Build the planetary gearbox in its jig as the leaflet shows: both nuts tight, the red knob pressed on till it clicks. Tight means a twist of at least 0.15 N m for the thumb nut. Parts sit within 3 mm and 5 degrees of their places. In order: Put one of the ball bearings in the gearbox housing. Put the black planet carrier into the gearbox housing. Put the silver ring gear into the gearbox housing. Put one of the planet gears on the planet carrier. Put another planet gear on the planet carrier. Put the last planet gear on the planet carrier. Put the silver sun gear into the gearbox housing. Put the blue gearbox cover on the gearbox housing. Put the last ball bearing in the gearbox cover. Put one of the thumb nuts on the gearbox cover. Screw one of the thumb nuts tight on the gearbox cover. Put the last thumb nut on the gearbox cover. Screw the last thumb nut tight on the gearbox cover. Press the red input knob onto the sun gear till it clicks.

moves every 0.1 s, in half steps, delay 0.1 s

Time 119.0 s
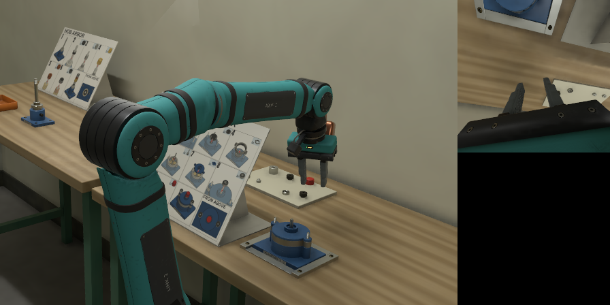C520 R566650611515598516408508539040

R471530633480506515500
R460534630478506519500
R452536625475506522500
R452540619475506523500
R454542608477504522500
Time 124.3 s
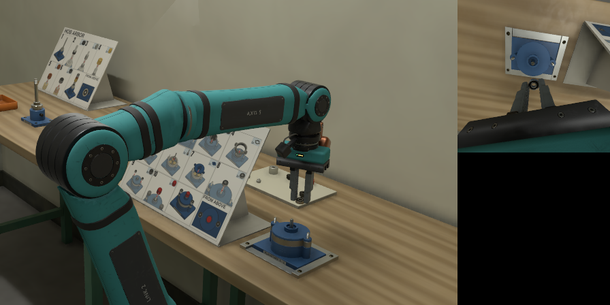C520 R552648576501600497410502544021

R480534472
R492526488
hold
hold
hold
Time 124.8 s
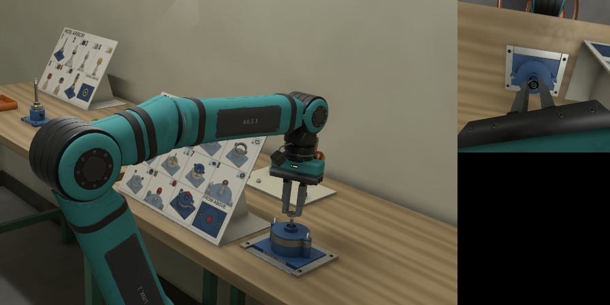C520 R548653571496599491410500544021

hold
R502498499
hold
R504500500
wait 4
R500504500
R500510500
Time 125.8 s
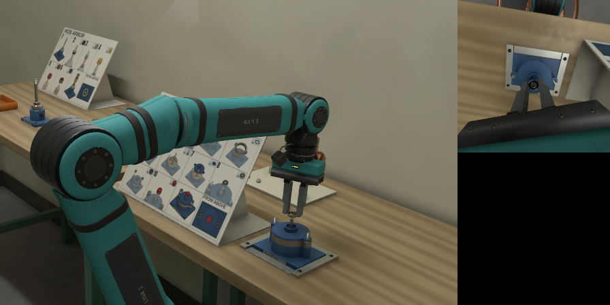C520 R549654571496599491410500544021

R500514500
R501516497
R501520497
R501526497
R501526497
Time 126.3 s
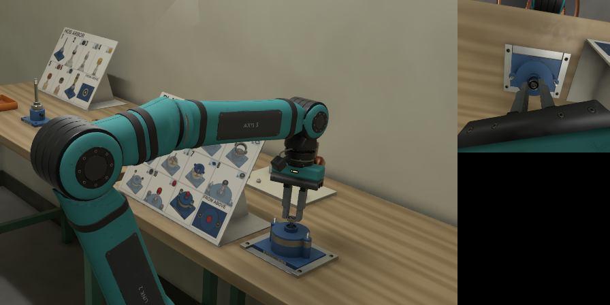C520 R549657571496599491410500544021

R501522497
hold
R500506500
hold
hold
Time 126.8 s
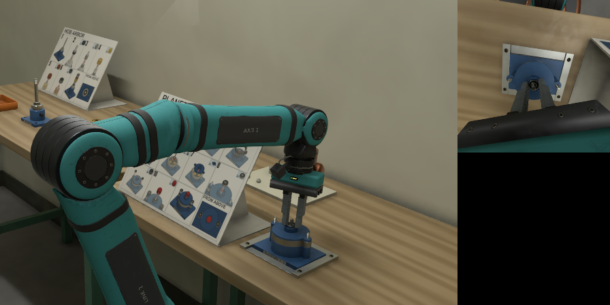C520 R549661571496599491410500544021

hold
hold
R502498499500500500515
hold
hold
hold
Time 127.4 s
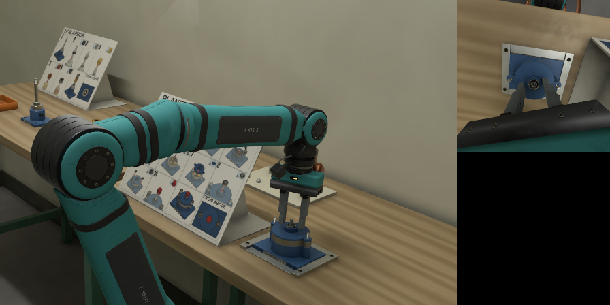C520 R549661571496599491410500544036

hold
hold
hold
R499500498
hold
R498500496
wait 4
R502478499
R502460499
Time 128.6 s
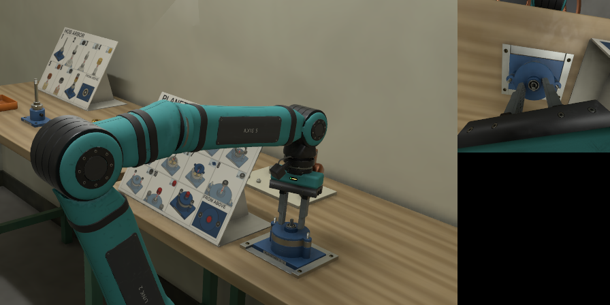C520 R549661571496599491410500544036

R505442506
R508440516504500498500
R524450548510500493500
R538466582515500490500
R552482610520498486500
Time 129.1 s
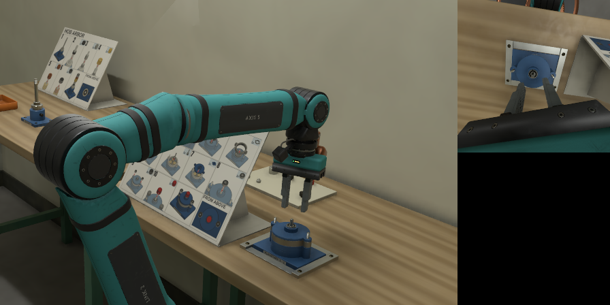C520 R551651575498600494410501544036

R558490627523498484500
R559494634524498481500
R558494637526498481500
R554498638523498484500
R548500639521498488500
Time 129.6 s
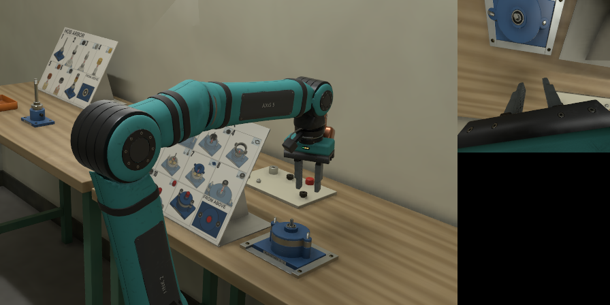C520 R562649601509599508410505544036

R537504640515498490500
R526508641
R514512640
R507516639503498501500
R498520639497498504500
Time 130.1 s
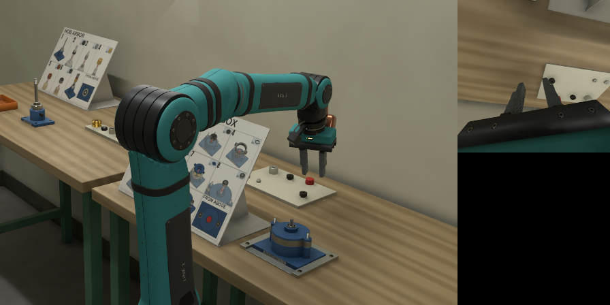C520 R569650629514598516410506543036

R488524637494498507500
R479526634489498510500
R473528632488500512500
R472528630486500513500
R472528630486498513500
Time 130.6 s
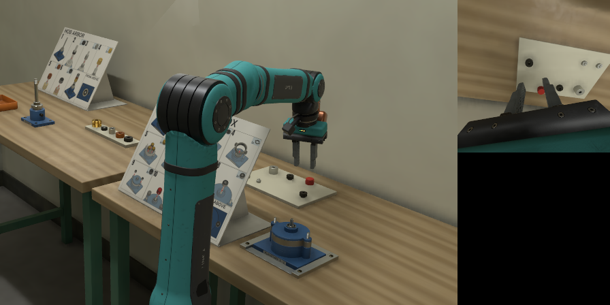C520 R566656657508599510409504542036

R472530625486498513500
R474532615486498513500
R480540582
R488546547
R494534516499500503500
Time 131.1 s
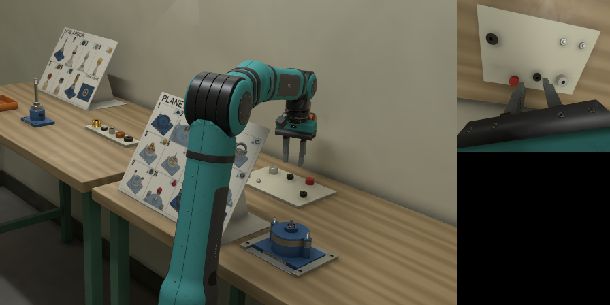C520 R561663680500600500409500541036

R497518503
hold
hold
hold
hold
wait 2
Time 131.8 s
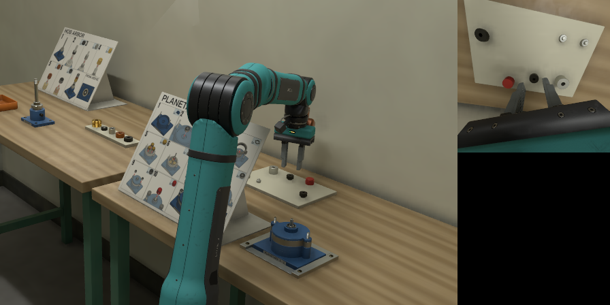C520 R561667681500600500409500541036

R497496497
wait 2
R497516497
R497536497
R497546497
R497540497
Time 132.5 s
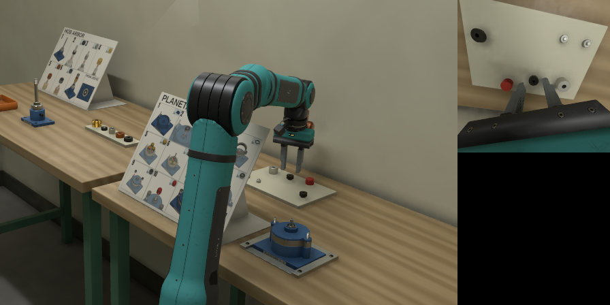C520 R560670681500600500409500541036

R497524497
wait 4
R499496498500500500477
hold
hold
hold
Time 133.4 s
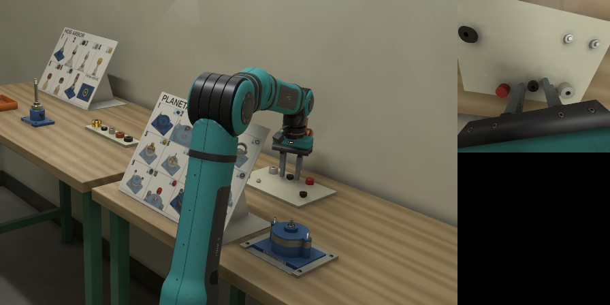C520 R560675681500600500409500541036

hold
hold
hold
hold
R499486498
R499468498
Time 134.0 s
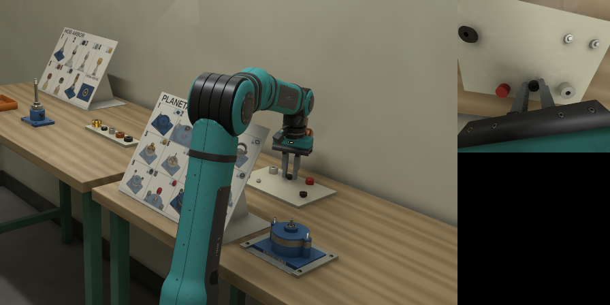C520 R560675681500600500409500541021

R500450496
R500438489501500497500
R502438471503500497500
R505442438505500496500
R510452404507502492500
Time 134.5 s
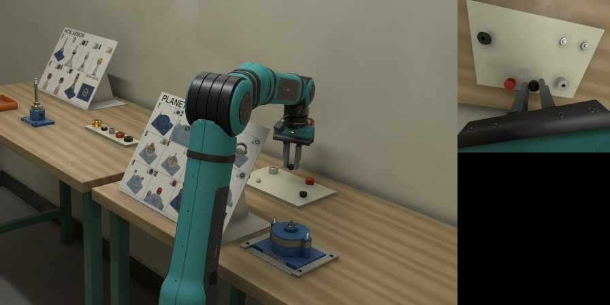C520 R561665679501600501409500541021

R513460378509502491500
R515464362510502489500
R518466356510502489500
R517468354510502489500
R518468353510502489500
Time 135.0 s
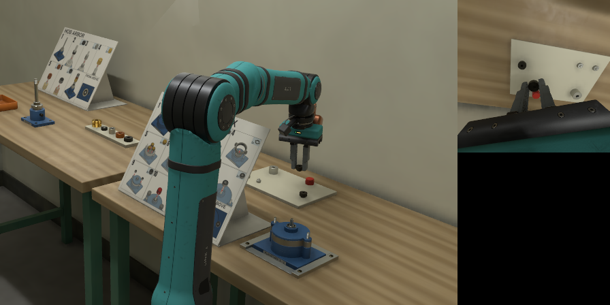C520 R564658654507599508409503542021

R518468353510502489500
R517468353510502489500
R515468354510502489500
R511470353510504489500
R500472353
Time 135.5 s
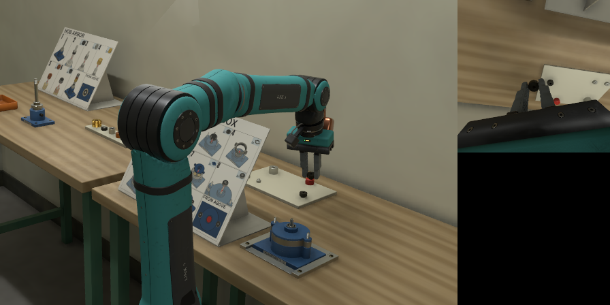C520 R567652625514598515410506544021

R481476353
R454482360495502503500
R426488367488502511500
R403494379481502516500
R386500390478502522500
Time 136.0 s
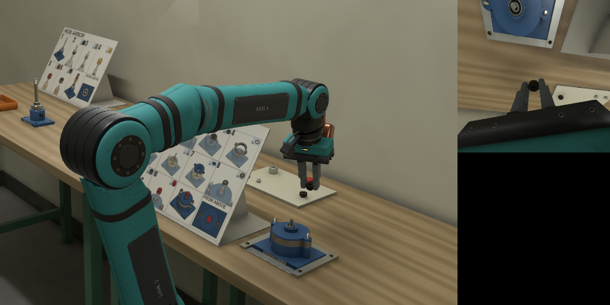C520 R560648597514598514411506545021

R388508407476502523500
R404522426480502522500
R432534450484502517500
R461546473
R483542489
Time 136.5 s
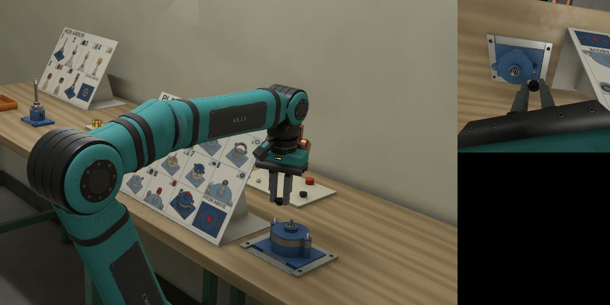C520 R541652580502600501411501546021

R495530496
hold
hold
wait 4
R503500501
hold
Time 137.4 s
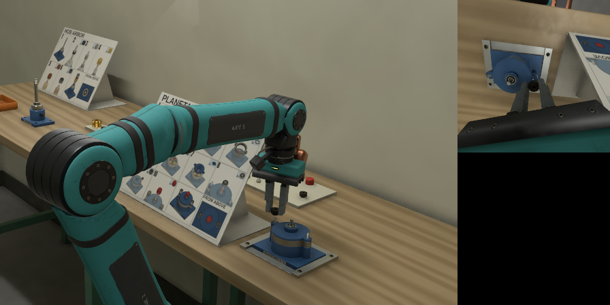C520 R540657580500600500411500546021

hold
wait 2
R501504497
R501510497
R501514497
R502516499
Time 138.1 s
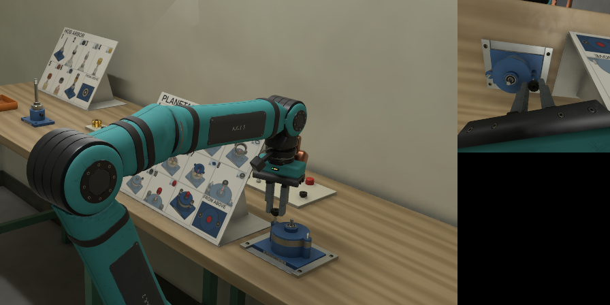C520 R540658580500600500411500546021

R502516499
R500518500
hold
hold
hold
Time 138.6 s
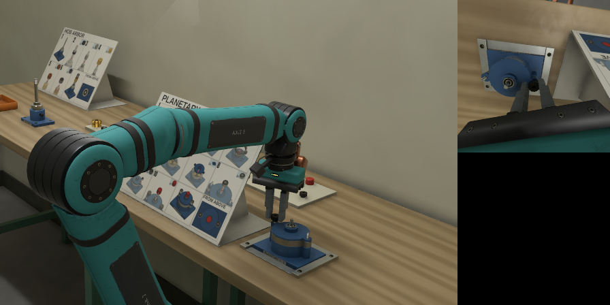C520 R540661580500600500411500546021

R501502497500536500500
R501502497500570500500
R501500497500600500500
R500500497500610500500
R500500497500614500500
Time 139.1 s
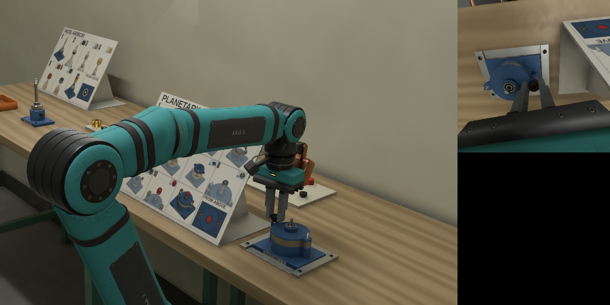C520 R540661580500600500428500570021

R501500498500614500500
R501500498500614500500
R501498496500610500500
R501498496500580500500
R502498496500546500500
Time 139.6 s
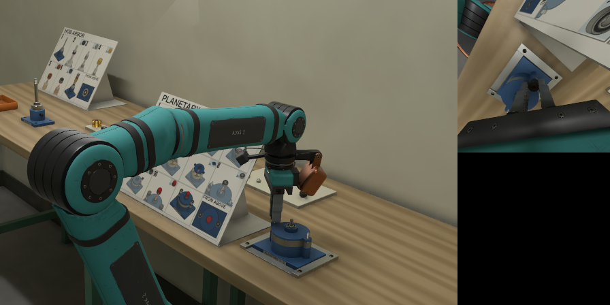C520 R540661580500600500498500600021

hold
hold
hold
hold
R501498496500500500510
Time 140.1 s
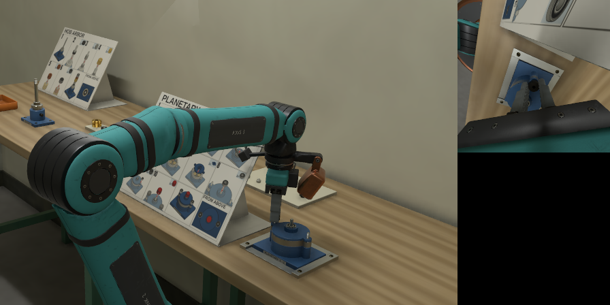C520 R540661580500600500518500598021

R501498496500500500506
hold
hold
R500500500500478500500
R500500500500438500500
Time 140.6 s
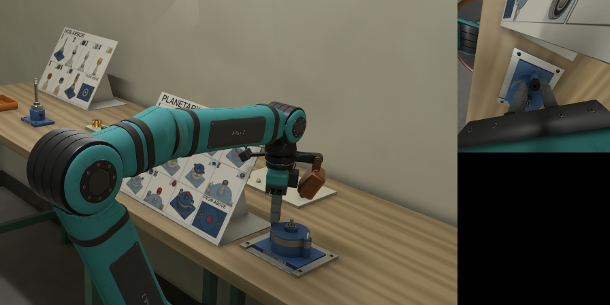C520 R540661580500600500518500598027

R500500500500400500500
R502498498500376500500
R500498498500368500500
R501498498500366500500
R501498498500366500500
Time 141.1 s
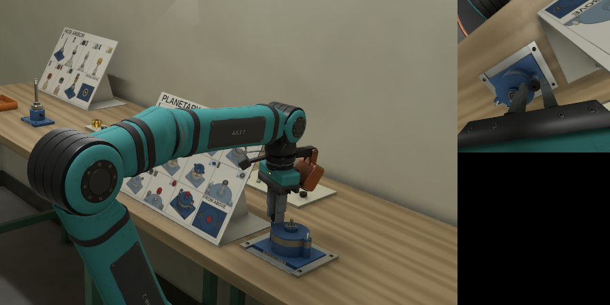C520 R540661580500600500449500586027

R501498498500366500500
R501498499501366501500
R502500499501366502500
R502500499501388502500
R500500500500428500500
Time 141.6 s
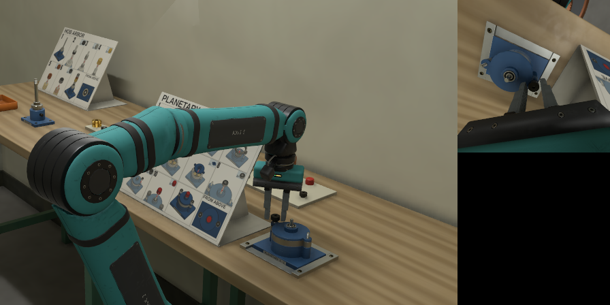C520 R540661580500600500400500509027

R500498498
R500498498
hold
hold
R500498498500500500486
hold
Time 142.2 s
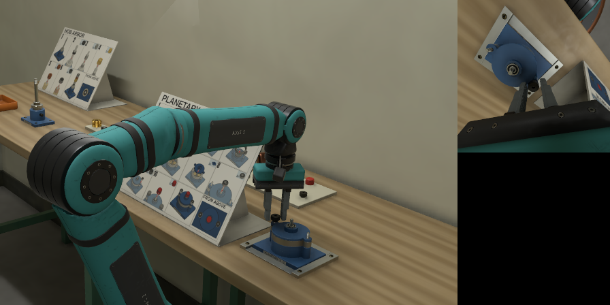C520 R540661580500600500401500487027

hold
hold
R500498498500508500500
R500500498500542500504
R500500498500582500500
R500500498500614500500
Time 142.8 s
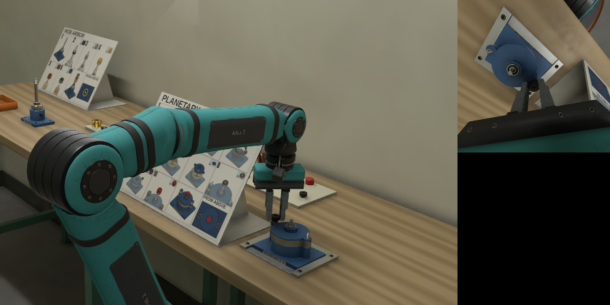C520 R540661580500600500400500492021

R500500498500628500500
R502500500500632500500
R502500499500634500500
R502500499500634500500
R501500499500636500500
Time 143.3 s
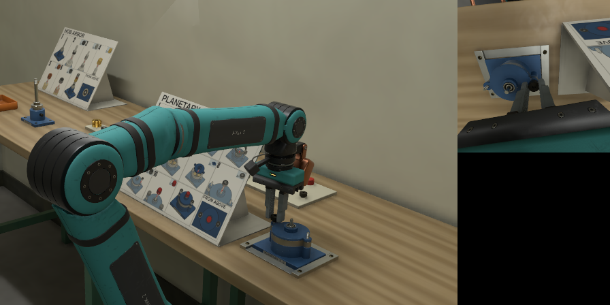C520 R540661580500600500429500570021

R501500498500634500500
R503500497500628500500
R503500497500592500500
R502500496500552500500
hold
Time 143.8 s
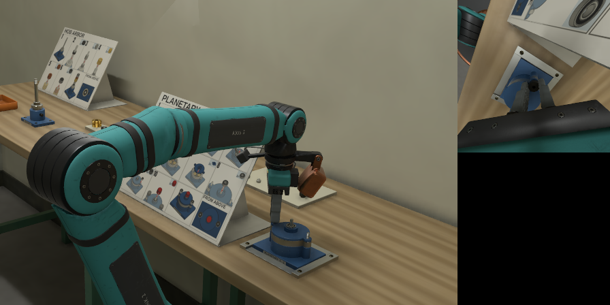C520 R540661580500600501510500600021

hold
hold
hold
R503498495500500498510
R503498495500500498506
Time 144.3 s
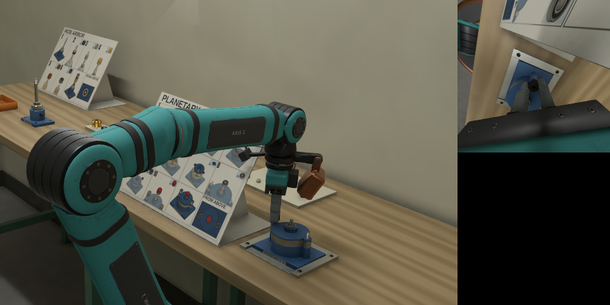C520 R540661580500600501518499598021

R502498498
hold
R500500500500476500500
R500500500500436500500
R500500500500398500500
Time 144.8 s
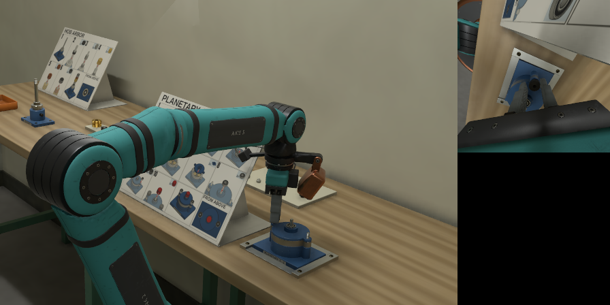C520 R540661580500600500517500599027

R502498500500376500500
R502498498500370500500
R501498498500368500500
R501498498500366500500
R501498498500366500500
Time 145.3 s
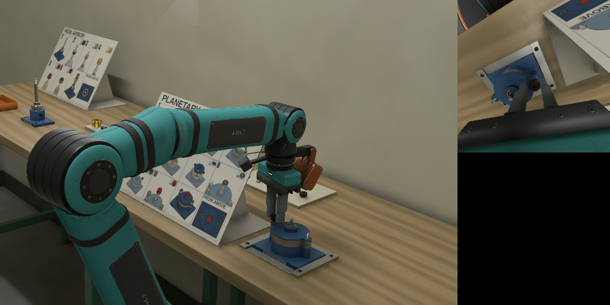C520 R540661580500600500441500581027

R501498499500366500500
R501500497500366500500
R499500498500388500500
R500500498500428500500
hold
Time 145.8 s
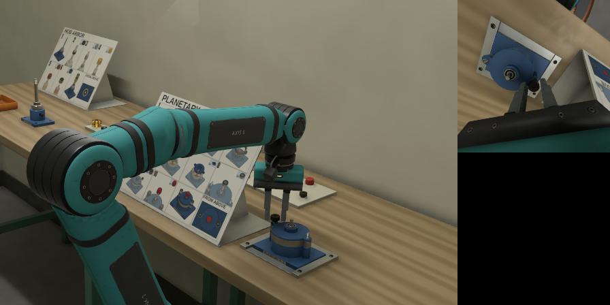C520 R540661580500600500400500502027

hold
hold
hold
R502498500500500500486
hold
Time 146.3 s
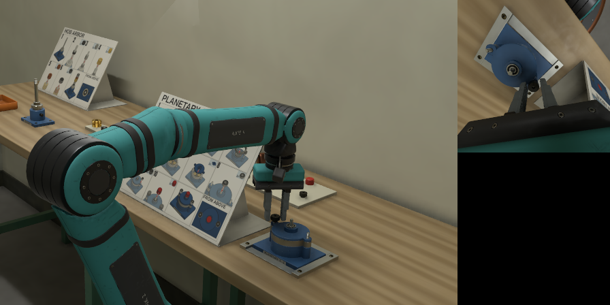C520 R540661580500600500401500487026

hold
hold
R500498500500506500500
R500498500500542500500
R500498500500582500500
R500498500500614500500
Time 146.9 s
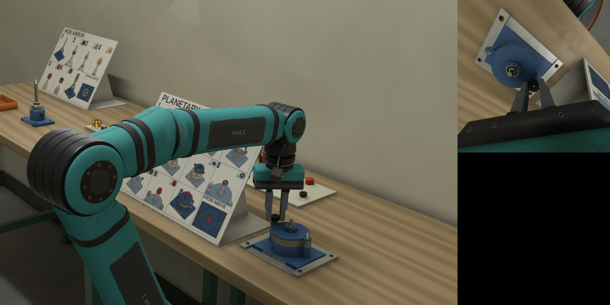C520 R540661580500600500400500498021

R502498500500628500500
R502498500500634500500
R502498499500634500500
R502498499500634500500
R501498499500634500500
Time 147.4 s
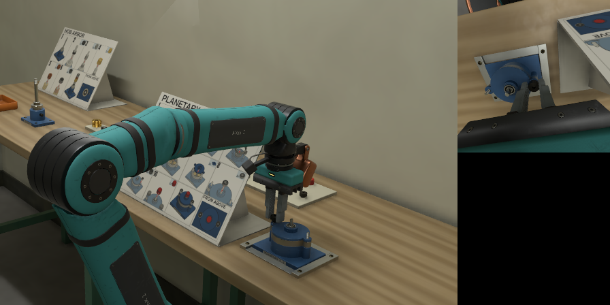C520 R540661580500600500435500576021

R503498500500636500500
R503498497500628500500
R503498497500594500500
hold
R504498498500520498500
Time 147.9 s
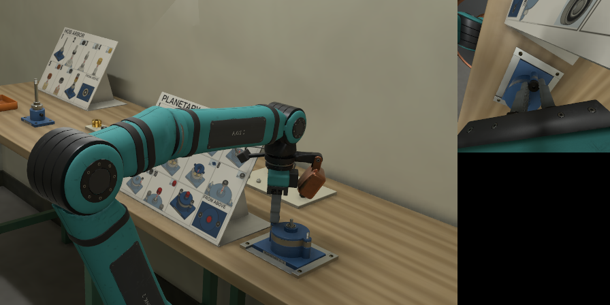C520 R540661580499600500513500599021

hold
hold
hold
R504498497500500500510
R504498497500500500506
hold
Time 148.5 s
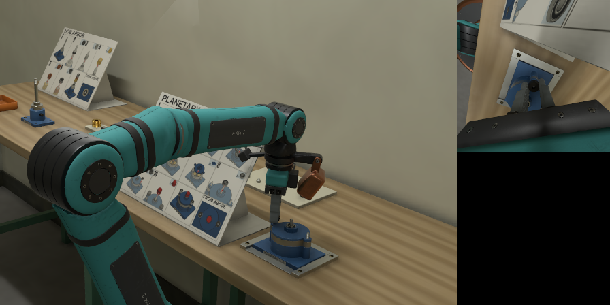C520 R540661580500600500518500598029

hold
R500498498500478498500
R500498498500438498500
R500498498500398500500
R502500498500376500500
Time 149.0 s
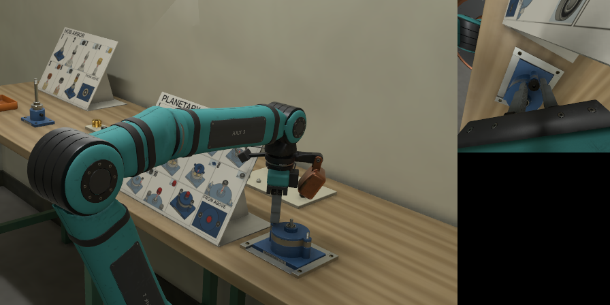C520 R540661580500600500508500600027

R502500498500368500500
R501500498500366500500
R501498498500366500500
R500498500502366501500
R501498499501366501500
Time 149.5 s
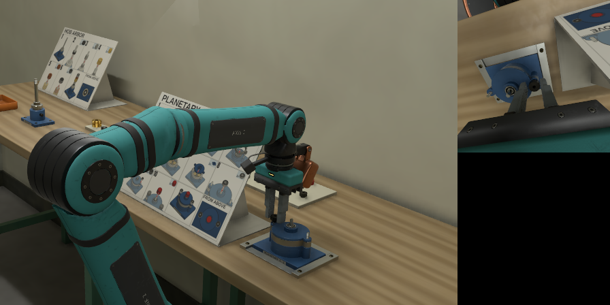C520 R540661580500600500427501568027

R502498499501366502500
R501498497500388500500
R500498498500428500500
hold
R500500500
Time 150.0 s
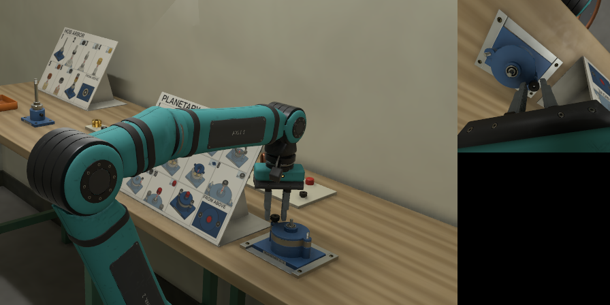C520 R540661580500600500400500492027

hold
hold
R500498498500500500486
hold
hold
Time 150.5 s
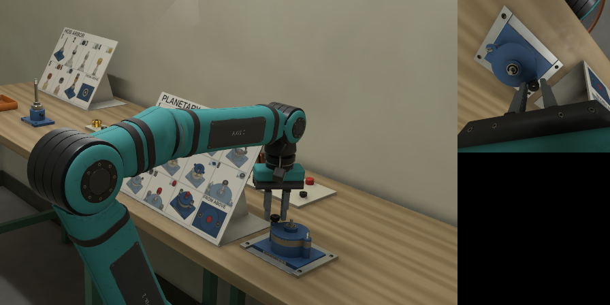C520 R540661580500600500401500487027

hold
R500498498500506500500
R500498498500542500500
R500498498500582500500
R502498498500614500500
